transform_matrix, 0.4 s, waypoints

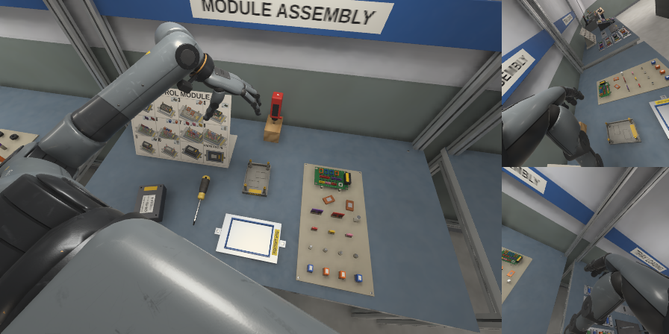R 461 -425 1432, 0 0 -100, 100 0 0, 96, tips 17 -13 122, 29 106 123, 6 107 125, -18 107 121. L 501 308 1221, -2 -1 -100, -67 74 1, 96, tips 17 25 116, 30 -118 117, 6 -119 118, -19 -119 114. Base. Head 29 56. Camera 113 35 1649, 49 27 -83, 48 -88 0
right matrix: 0.000 1.000 0.000 0.461 1.000 0.000 0.000 -0.425 0.000 0.000 -1.000 1.432; gripper: 0.096; thumb: 0.017 -0.013 0.122; index: 0.029 0.106 0.123; middle: 0.006 0.107 0.125; ring: -0.018 0.107 0.121
left matrix: -0.740 -0.672 -0.016 0.501 -0.672 0.740 -0.007 0.308 0.017 0.005 -1.000 1.221; gripper: 0.096; thumb: 0.017 0.025 0.116; index: 0.030 -0.118 0.117; middle: 0.006 -0.119 0.118; ring: -0.019 -0.119 0.114
base: 0.000 0.000 0.000
head: 0.505 0.973

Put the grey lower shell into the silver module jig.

right matrix: -0.001 1.000 0.000 0.461 1.000 0.001 0.000 -0.425 0.000 0.000 -1.000 1.432
left matrix: -0.877 -0.479 -0.034 0.518 -0.479 0.878 -0.014 0.267 0.036 0.004 -0.999 1.075; index: 0.030 -0.115 0.118; middle: 0.006 -0.118 0.119; ring: -0.019 -0.118 0.115
head: 0.503 0.972
